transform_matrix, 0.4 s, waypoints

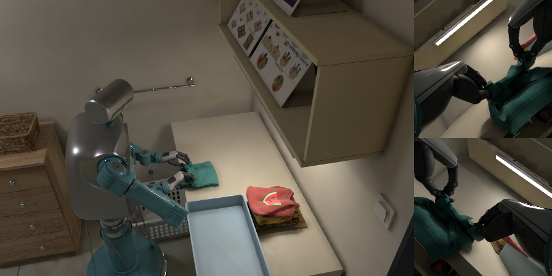R 419 -26 54, 75 21 -62, 60 17 78, 1, tips 16 42 123, 22 58 125, 4 57 125. L 421 110 54, 76 -19 -62, -60 15 -79, 2, tips 17 -42 122, 22 -59 125, 5 -59 125. Base. Camera 232 -1427 1378, 16 79 -60, 98 -22 -3
right matrix: -0.267 0.599 0.755 0.419 0.964 0.166 0.209 -0.026 0.000 0.783 -0.622 0.054; gripper: 0.001; thumb: 0.016 0.042 0.123; index: 0.022 0.058 0.125; middle: 0.004 0.057 0.125
left matrix: -0.246 -0.597 0.763 0.421 -0.969 0.152 -0.194 0.110 0.000 -0.788 -0.616 0.054; gripper: 0.002; thumb: 0.017 -0.042 0.122; index: 0.022 -0.059 0.125; middle: 0.005 -0.059 0.125
base: 0.000 0.000 0.000

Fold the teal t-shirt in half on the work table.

right matrix: -0.268 0.591 0.761 0.408 0.963 0.165 0.211 -0.026 -0.001 0.790 -0.613 0.053; gripper: 0.016; thumb: 0.015 0.032 0.125; index: 0.021 0.061 0.126; middle: 0.004 0.061 0.126
left matrix: -0.246 -0.597 0.764 0.408 -0.969 0.151 -0.195 0.110 0.001 -0.788 -0.615 0.051; gripper: 0.017; thumb: 0.015 -0.031 0.125; index: 0.021 -0.062 0.126; middle: 0.004 -0.062 0.126
